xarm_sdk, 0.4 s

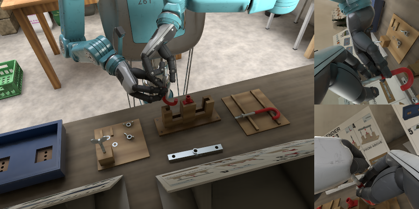R 412 -63 153, 24 91 -34, 95 -29 -11, 5, tips 15 36 125, 21 56 127, 5 57 125. L 420 -55 186, 69 17 -71, -23 97 0, 11, tips 15 -28 124, 16 -65 125, 6 -43 76. Base. Camera 856 -161 565, -68 12 -72, 24 97 -6
right.set_servo_cartesian([412.0, -63.0, 152.8, -162.1, -69.2, 56.3])
right.set_gripper_position(48)
right.move_thumb(14.7, 36.2, 124.6)
right.move_index(21.2, 56.2, 126.7)
right.move_middle(4.5, 57.2, 125.1)
left.set_servo_cartesian([419.9, -54.7, 186.2, 179.7, 45.0, -166.9])
left.set_gripper_position(99)
left.move_thumb(14.9, -28.0, 124.4)
left.move_index(15.5, -65.3, 125.5)
left.move_middle(5.6, -43.0, 76.0)
base.move(0.0, 0.0, 0.0)

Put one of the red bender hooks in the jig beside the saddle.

right.set_servo_cartesian([418.9, -61.1, 153.1, -165.3, -72.0, 75.0])
right.set_gripper_position(0)
right.move_thumb(16.8, 52.0, 119.1)
right.move_index(20.1, 42.8, 121.7)
right.move_middle(4.7, 52.9, 123.0)
left.set_servo_cartesian([420.5, -53.9, 187.2, 179.7, 45.0, -168.8])
left.move_thumb(14.8, -27.9, 124.4)
left.move_index(15.3, -65.4, 125.5)
left.move_middle(5.6, -43.0, 75.2)
